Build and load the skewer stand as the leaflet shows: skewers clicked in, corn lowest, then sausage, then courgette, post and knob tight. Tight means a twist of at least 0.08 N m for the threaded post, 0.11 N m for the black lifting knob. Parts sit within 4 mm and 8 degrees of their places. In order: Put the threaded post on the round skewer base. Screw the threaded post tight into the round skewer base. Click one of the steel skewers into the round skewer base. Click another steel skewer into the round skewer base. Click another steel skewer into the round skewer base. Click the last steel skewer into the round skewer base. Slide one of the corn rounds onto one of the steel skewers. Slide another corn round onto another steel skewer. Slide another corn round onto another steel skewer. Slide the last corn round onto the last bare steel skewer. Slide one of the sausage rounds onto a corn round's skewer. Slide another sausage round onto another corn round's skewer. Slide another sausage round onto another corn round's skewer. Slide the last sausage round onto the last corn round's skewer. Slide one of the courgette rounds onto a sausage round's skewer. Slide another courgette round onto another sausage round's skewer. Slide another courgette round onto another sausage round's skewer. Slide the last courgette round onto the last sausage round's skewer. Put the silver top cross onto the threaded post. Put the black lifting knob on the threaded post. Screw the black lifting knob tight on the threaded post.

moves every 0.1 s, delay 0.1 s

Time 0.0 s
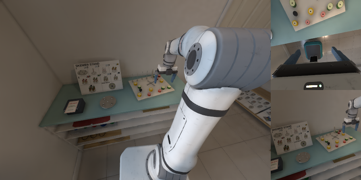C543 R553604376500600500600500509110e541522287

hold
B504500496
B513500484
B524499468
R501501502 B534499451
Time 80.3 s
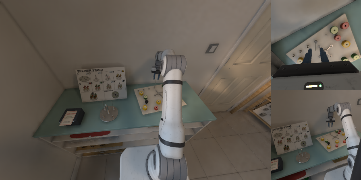C543 R555640431500600500597500475023e545554342

R499534500
R500527501
R500520500
R500512500
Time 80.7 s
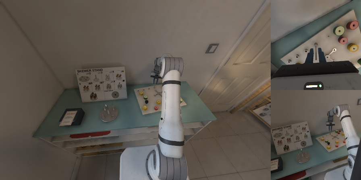C543 R555653431500600500597500475016e546558345

R500506500
hold
hold
R500499499500500500484
hold
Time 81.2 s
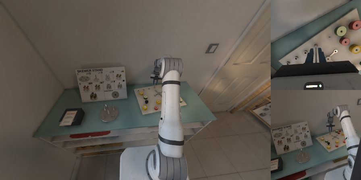C543 R555655431500600500597500475016e546559346

R500500500
hold
hold
hold
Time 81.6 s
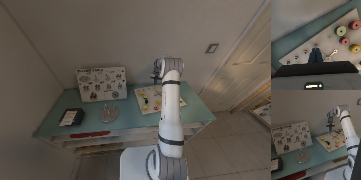C543 R555655431500600500597500475003e546559346

R500492500
R499481499
R496467496500499500500
R490460491500497500500
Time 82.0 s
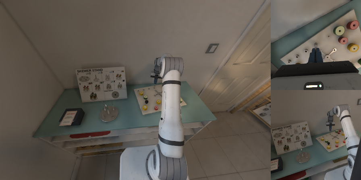C543 R554651431500600500597500475003e546558345

R479464481500494500500
R469473472500491500500
R461483465500489500500
R458489463500487500500
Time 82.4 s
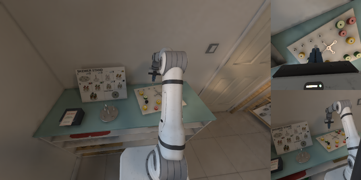C543 R543637421500600501599500486003e540545334

R456493461499486500500
R455493460499485501500
R456492460499485501500
R457492461500485500500
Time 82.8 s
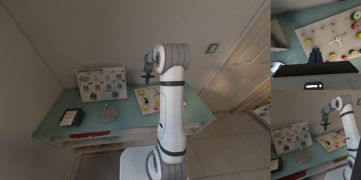C543 R525634405500600500600500507003e533536321

R457492461500484500500
R456492461500484500500
R456491461499484501500
R456491461499484501500
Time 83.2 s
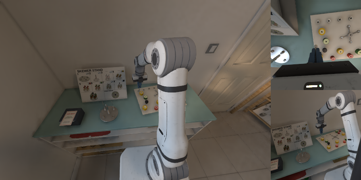C543 R507631389500600501596499529003e527529309

R456492461499485500500
R457493462500485500500
R457493462500486500500
R457492462500487501500
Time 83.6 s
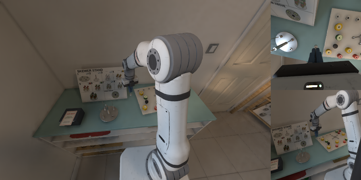C543 R490628373501600501588499548003e523526298

R457492461499489501500
R456492461499490501500
R456493461499494500500
R456495462
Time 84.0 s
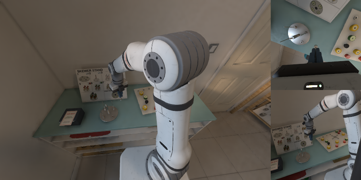C543 R474625359500600500581500559003e521524292

R460500465
R465506470
R477516480
R489527490
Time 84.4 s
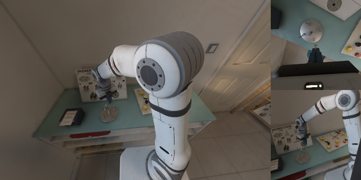C543 R458627345501600500580499560003e516524288

R497538497500500501500
R499544500
R500541500
R500533500
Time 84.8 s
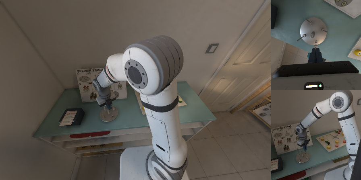C543 R458642345500600500580500560003e512526292

R501522500
R501515500
hold
R500502500
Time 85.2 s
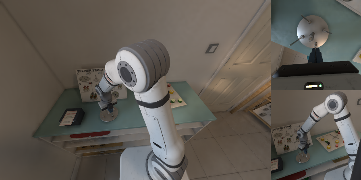C543 R458651345500600500580500560003e507529296

hold
hold
hold
R500505500
R500510500
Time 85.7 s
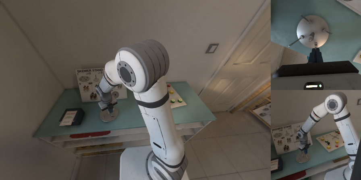C543 R458651345500600500580500560003e507529297

R500512500
R500511500
R500509500
R500508500
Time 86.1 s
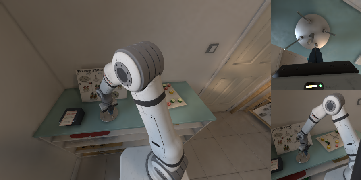C543 R458655345500600500580500560003e505530299

R500506500
hold
hold
R499500501
hold
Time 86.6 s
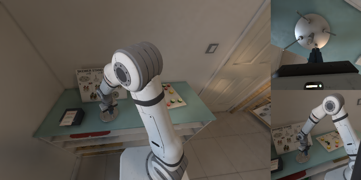C543 R458656345500600500580500560003e504531299

hold
hold
R500500500
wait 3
R500500500500500500515
hold
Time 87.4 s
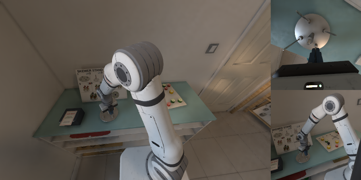C543 R458656345500600500580500560003e505531299

hold
hold
R500498500
R500490500
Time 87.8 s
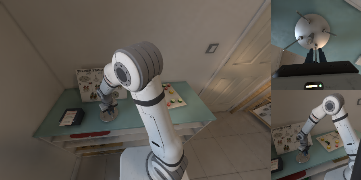C543 R458656345500600500580500560018e505531299

R500479500
R500462500500501500500
R502452501500503500540
R509455503500507500540
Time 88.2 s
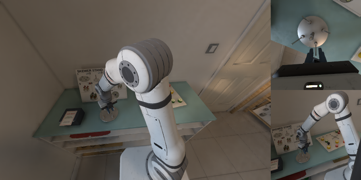C543 R458645345500600500581500559018e508528295

R519469506500511500540
R533487510500515500540
R544500512499518499534
R549507514499520499500
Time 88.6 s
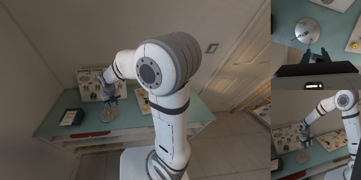C543 R467634348499600500589500545042e517524289

R548509515500520500500
R549509515501520500500
R551509515501520499500
R554510516500519499500
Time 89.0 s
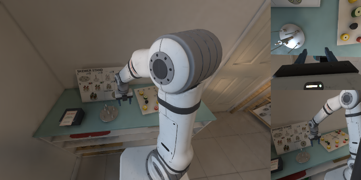C543 R490638354499600500599500514063e525523290

R557512517500517499500
R558512517500510500500
R556514517
R549522515
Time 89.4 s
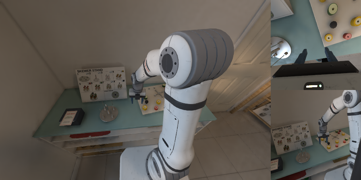C543 R512643361499600500600501499063e531523293

R540531513500500499500
R524534508
R511530504
R503523501
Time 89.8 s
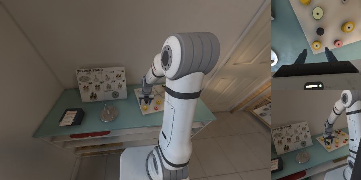C543 R524655364499600499600501498063e532527304

R501516500
hold
hold
hold
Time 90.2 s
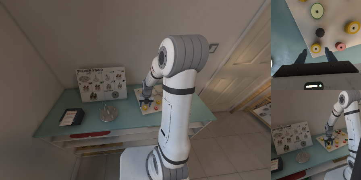C543 R524659364500600500600500499063e532528307

R500500500
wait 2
R500501500500500500491
R500506500
R500512500
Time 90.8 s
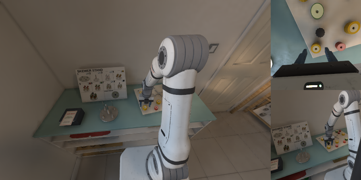C543 R524660365500600500600500499058e532529308

R500513499
R500510499
R500505499
hold
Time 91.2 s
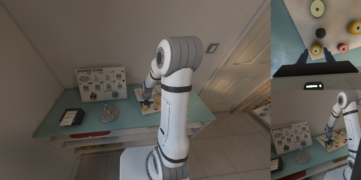C543 R524664364500600500600500499054e531530311

hold
R500500500501500500460
R500500500500500500460
R499500500500500500460
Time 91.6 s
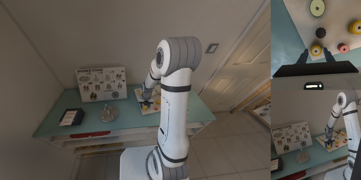C543 R524665364500600500600500499054e531530311

R500500501500500500460
R500500500500500500461
hold
hold
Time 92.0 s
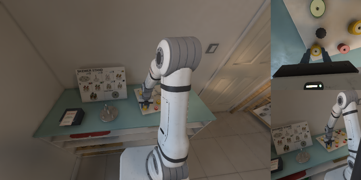C543 R524665364500600500600500499038e531530311

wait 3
R500489500
R499477500
R492464499500497500500
R482459498500494500500
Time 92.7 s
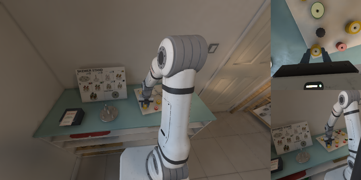C543 R523657364500600500600500500038e532527305

R466463498500490500500
R454472499500487500500
R446480499500484500500
R443482499500482500500
